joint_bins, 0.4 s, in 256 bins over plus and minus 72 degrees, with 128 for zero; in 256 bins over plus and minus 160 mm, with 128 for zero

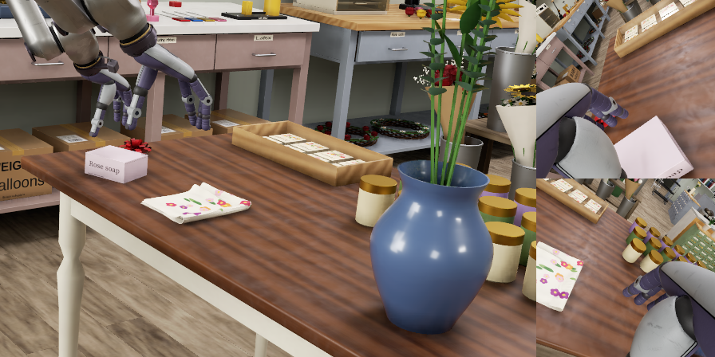R joints -22 7 128 -63 28 62, 467 -165 239, 1 1 -100, 99 10 1, 106, tips 16 -13 135, 28 115 137, 5 116 138, -18 116 134. L joints -11 20 136 -96 46 130, 486 245 123, 1 1 -100, -79 -62 -2, 106, tips 16 13 136, 28 -115 137, 6 -115 138, -18 -116 134. Camera -39 -1638 626, 42 86 -29, 91 -41 10

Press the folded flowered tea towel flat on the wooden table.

128 128 128 128 128 128 255 128 128 128 128 128 128 128 128 128 128 128 128 112 137 125 135 131 115 255 128 128 128 128 128 128 128 128 128 128 128 128
